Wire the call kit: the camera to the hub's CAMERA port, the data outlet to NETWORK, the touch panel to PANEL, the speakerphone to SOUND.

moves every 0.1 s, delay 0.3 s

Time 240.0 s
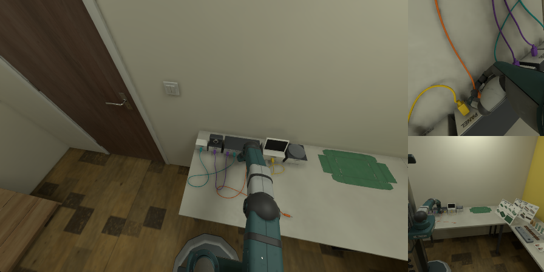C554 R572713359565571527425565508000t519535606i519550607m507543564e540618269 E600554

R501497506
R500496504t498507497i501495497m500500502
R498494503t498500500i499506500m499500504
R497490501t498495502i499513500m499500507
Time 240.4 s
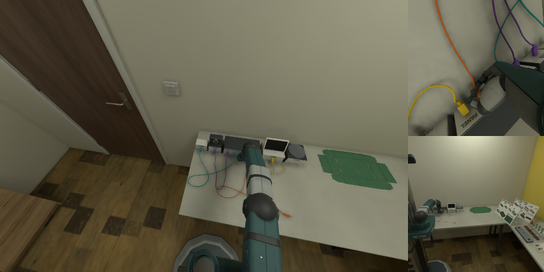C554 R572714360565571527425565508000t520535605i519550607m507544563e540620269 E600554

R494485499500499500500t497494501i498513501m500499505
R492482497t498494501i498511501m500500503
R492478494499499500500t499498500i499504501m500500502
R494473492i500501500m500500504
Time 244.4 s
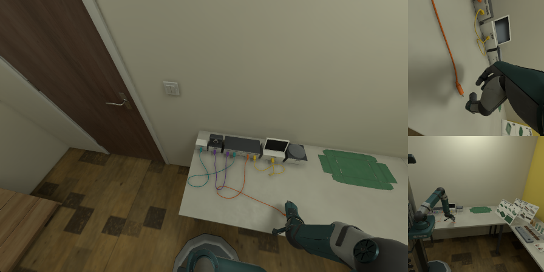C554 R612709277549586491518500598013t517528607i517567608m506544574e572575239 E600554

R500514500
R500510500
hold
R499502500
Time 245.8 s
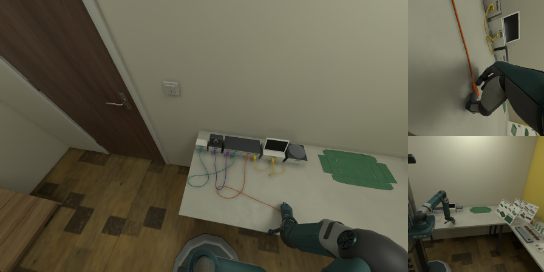C554 R612720277550586491518500598012t517528606i517567607m506544574e576585243 E600554

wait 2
Rt500505500i500495500
hold
R501501499i500495500
Ri500495500
Rt500501500i500495500
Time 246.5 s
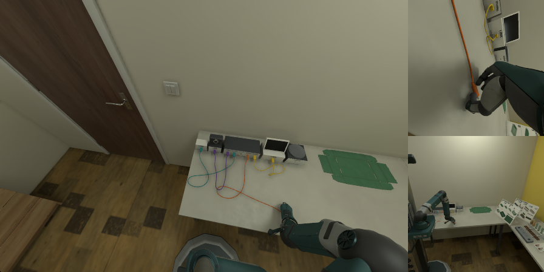C554 R612720277549586491518500598011t517528607i517566608m506544574e575585243 E600554

R500501500t500501500i500495500
Rt500503500i500495500
Rt500502500i500495500
Rt501500499i500499499
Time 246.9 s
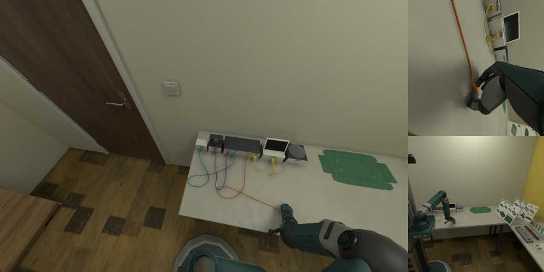C554 R612720277549586491518500598003t517533607i518559608m506544574e576585243 E600554

Rt501502498i501498498m500500498
Rt501505497i501496497m500500497
Rm500500497
Rt501505498i501495498m500500497
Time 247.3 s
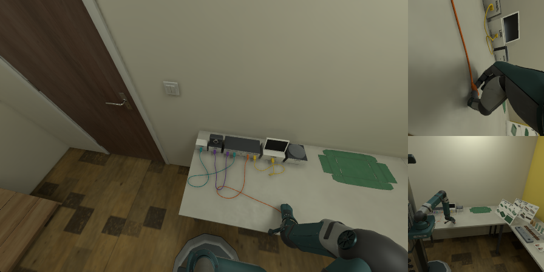C554 R612720277549586491518500598002t517533607i518557608m506544574e576585243 E600554

Rm500500497
R500502499m500500497
hold
Rm500500497
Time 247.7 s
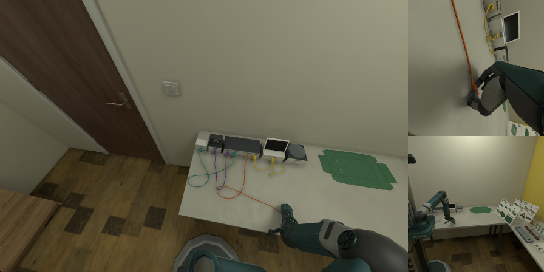C554 R612720277549586491518500598001t517534606i519557607m506544570e576585243 E600554

R500501500
Rm500500497
hold
Rm500501498
R500498500
R500494499
R498489501499498499500m500501499
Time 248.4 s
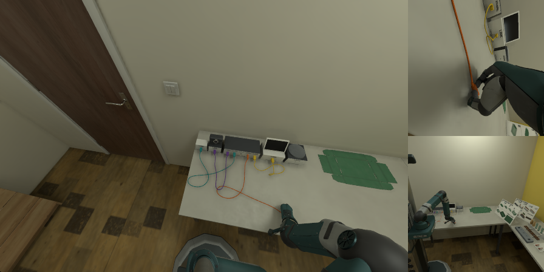C554 R612720277549586491518500598001t518534606i519557607m507544564e576585243 E600554

R495484504495493498500t501503498i500498499
R491481509491487495500t501502499m500500501
R488481514487480492500t500502499m500499502
R486484517484475490500m500499503
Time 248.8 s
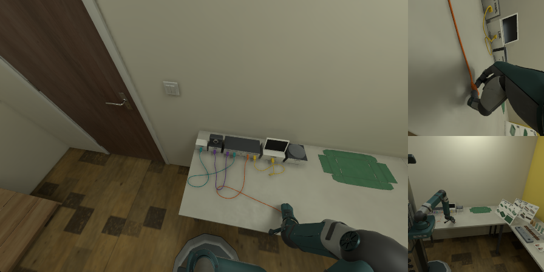C554 R612717277550586491516501599002t518534606i519557607m506545563e575583243 E600554

R486487518483473490500
R486491519484473490500i500497499
R487495519485473490500t500503499
R488497518485473490500t500504498i500496498m500500499
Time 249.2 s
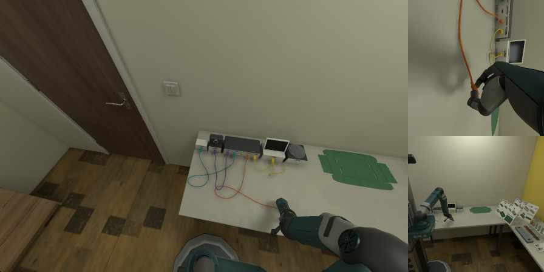C554 R607709283563577492488520597001t518534606i519557607m506544565e569576243 E600554

R488497518485472490500m500500498
R488496519485472490500t501505498i501495498
R489495520486472490500t501505497m500501498
R490496521487472490500t501506497i501494497
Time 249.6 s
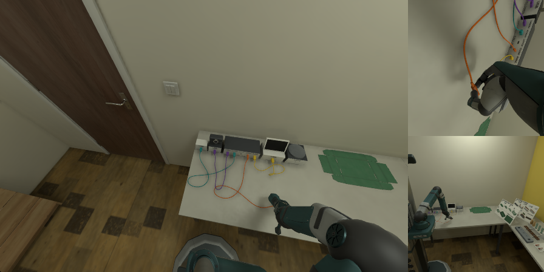C554 R603707291575566502458544579001t517534606i518557608m506544565e563573246 E600554

R490499520487472490500
R491503521487471490500
R492507522487471491500
R493508521489473492500
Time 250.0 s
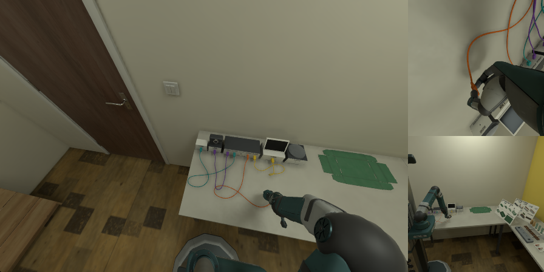C554 R599705300579557521441565548002t518534606i519557608m506545563e558573249 E600554

R494507516491479494500
R496504511494485496500
R498502506
R499500502500498499500t500505498i501495498
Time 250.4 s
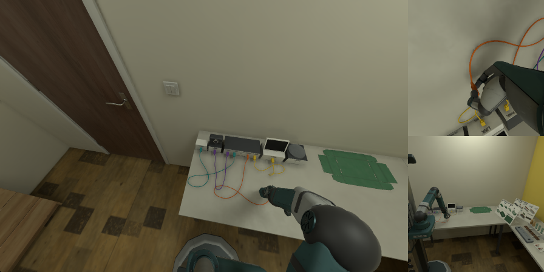C554 R595707309574553542438578511002t518534606i519557608m506545563e556576252 E600554

Rt500503499i500497499
Rm500499501
R500500500500500500500m500499502 B502500500
Rm500499503 B511500500
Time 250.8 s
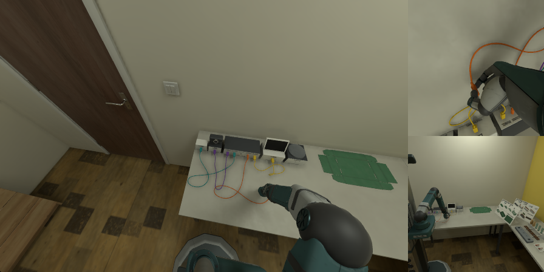C554 R594708311571552547440580502002t518534606i519557608m506545563e555578254 E600554

B525500500
B540500500
B552500500
B559500500
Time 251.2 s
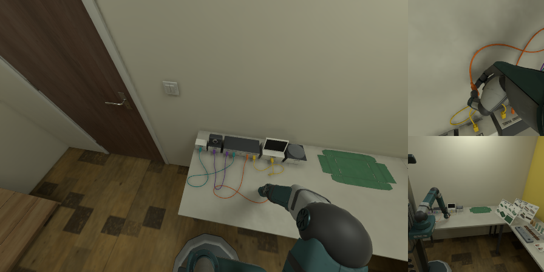C554 R595708311571552548440580502001t517534607i518557608m507544565e555578254 E600554

B563500500
B562500501
B557500501
B548500501
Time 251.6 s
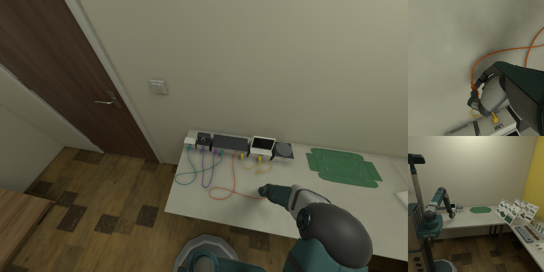C554 R594708311571552547440580502001t517534607i518557608m507544566e552578254 E600554

B535500500
B519500500
hold
hold
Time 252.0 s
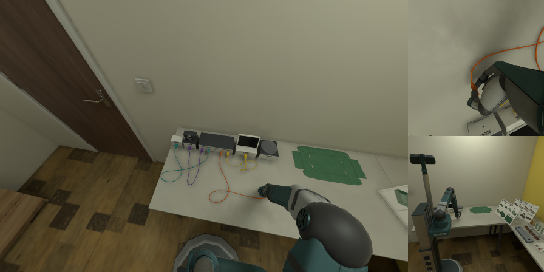C554 R594709311571552548440580502001t517534607i518557608m507544566e553578254 E600554

hold
hold
hold
hold
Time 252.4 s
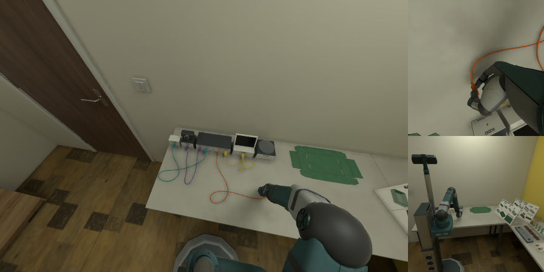C554 R594708311571552548440580502001t517534607i518557608m507544566e556578254 E600554

hold
hold
R501500509500501501500
R501500521500502502500
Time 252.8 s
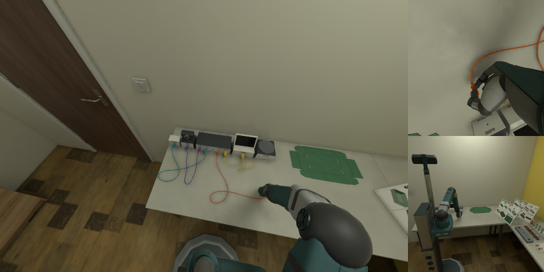C554 R594708311571552548440580502001t517534607i518557608m507544566e555578254 E600554

R502501535500503503500
R502501546501504504500
R502500552501505504500
R502501552501506504500i501496498
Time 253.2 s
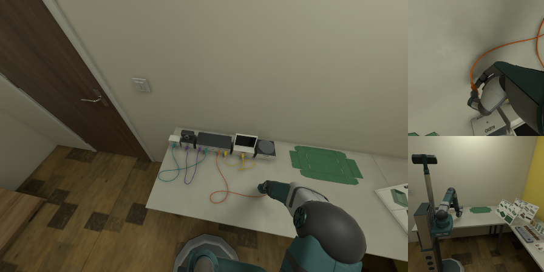C554 R595709317571553546438579503001t517534607i518557608m507544566e555579255 E600554

R502504548500505504500t500504498
R501507543500504503500i501495497m500501499
R501508532t501505498m500501498
R501507520501501501500t501506498i501494497m500501497
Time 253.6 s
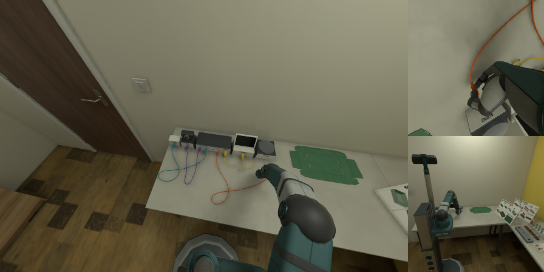C554 R596709337571557541434575509001t517534607i519556608m507544566e553590260 E600554

R500504509t501506497
Rt500504498i501496497
Rt500503499i501497498m500499501
Rm500499502
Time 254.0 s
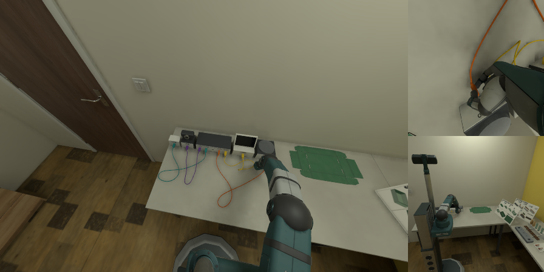C554 R597712349570560539432573510002t518534607i519556608m507545564e552604264 E600554

Rm500499503
R501499503499500501500
R502498506497501502500
R503498510496502503500
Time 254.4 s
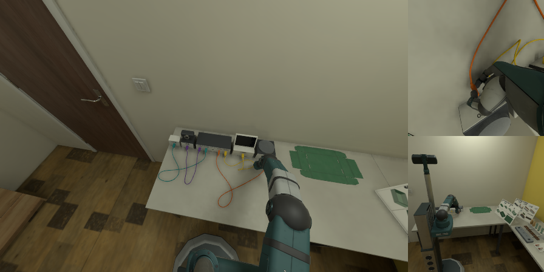C554 R597713349570559539433573511001t518534607i519556608m507544565e552605264 E600554

R504498512495502503500
R503498510497502502500
R501499508499501501500
R501499506
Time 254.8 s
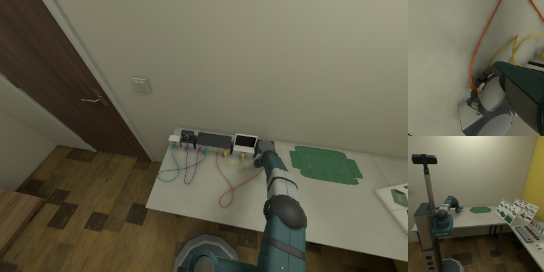C554 R597712352569563535431572509001t518534607i519556608m507544566e552609264 E600554

R501500505
R502499504
R501500504m500500501
R501499504
